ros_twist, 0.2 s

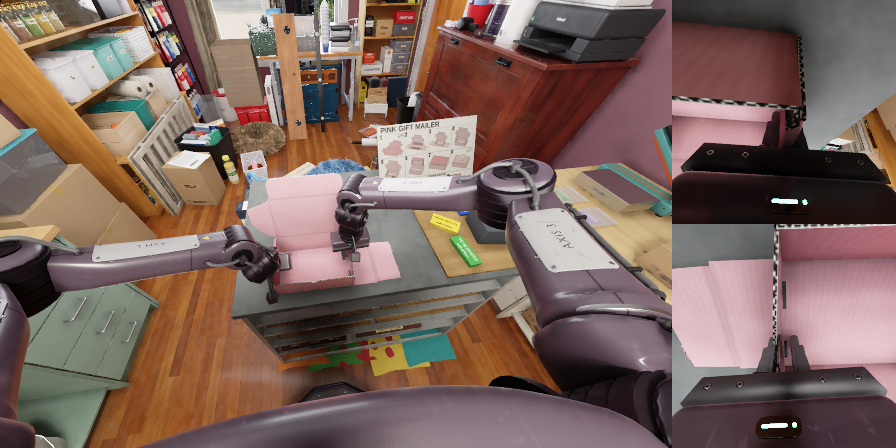R 530 -112 20, 8 0 -100, -4 100 0, 18. L 532 117 28, 55 -1 -84, 2 100 0, 11. Base. Head -9 49. Camera 129 -12 648, 65 -10 -75, -15 -99 0

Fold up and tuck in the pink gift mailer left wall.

right_twist: {linear: {x: 0.002, y: 0.000, z: -0.001}, angular: {x: 0.00, y: 0.00, z: 0.00}}
right_gripper: {position: 0.018}
left_twist: {linear: {x: 0.001, y: 0.001, z: -0.005}, angular: {x: 0.00, y: 0.00, z: 0.00}}
left_gripper: {position: 0.014}
cmd_vel: {linear: {x: 0.000, y: 0.000}, angular: {z: 0.00}}
head: {pan: 0.00, tilt: 0.00}
